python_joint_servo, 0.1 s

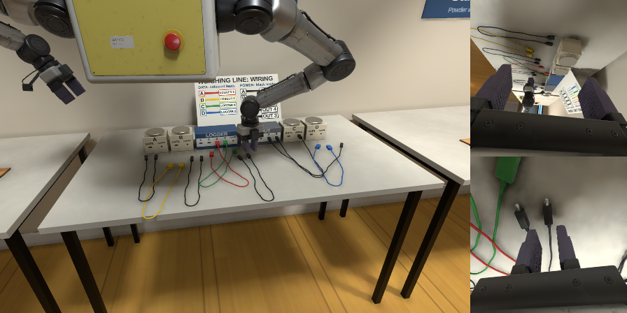R joints 52 54 -111 121 40 -64 60, 273 -243 791, 0 0 -100, 41 -91 0, 24. L joints 39 111 -76 139 104 -38 -66, 223 384 1029, 8 -46 -88, 99 17 0, 94. Torso joints 431. Base. Camera -706 -210 1270, 88 3 -47, 2 -100 -2
right.servo_j([0.914, 0.941, -1.929, 2.116, 0.691, -1.111, 1.050])
right.gripper.move(0.024)
left.servo_j([0.677, 1.936, -1.327, 2.435, 1.823, -0.669, -1.155])
left.gripper.move(0.094)
torso.move(0.431)
base.move(0.000, 0.000, 0.000)

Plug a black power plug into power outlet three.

right.servo_j([0.899, 0.930, -1.920, 2.088, 0.691, -1.099, 1.067])
left.servo_j([0.677, 1.936, -1.327, 2.434, 1.824, -0.670, -1.155])
